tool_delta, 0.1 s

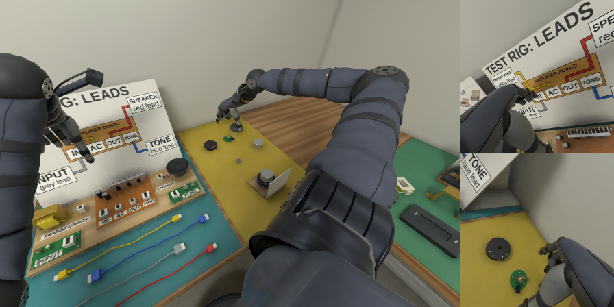R -9 406 609, 0 100 0, -84 0 55, 67, tips 15 -10 124, 15 101 125, 6 43 74, -10 41 66, -21 39 59. L -380 290 329, 0 100 0, 78 0 -62, 96, tips 15 12 123, 21 -106 124, 4 -106 125, -13 -107 122, -28 -104 102. Camera 480, 0 68 73, 100 0 0

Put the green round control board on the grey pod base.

R501499506500500500480t500514500i500490500m500500501r500500500l500500500 L500500500
